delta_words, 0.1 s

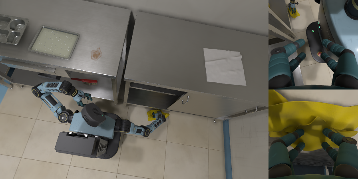R 430 1799 365, -9 91 41, -97 1 -24, 39, tips 18 -27 130, 19 28 131, -19 28 131, -19 -28 131. L -252 1171 319, 53 82 -24, -41 0 -91, 36, tips 19 26 131, 19 -26 131, -19 -26 131, -19 26 131. Camera 1822, 9 93 35, 100 -9 0

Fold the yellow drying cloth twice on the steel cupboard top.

R left 1 tipaway 0 open 1t501499501i500500501m500500500r500500500 L right 1 tipaway 0 close 1t500500500i500500500m500500500r500500500
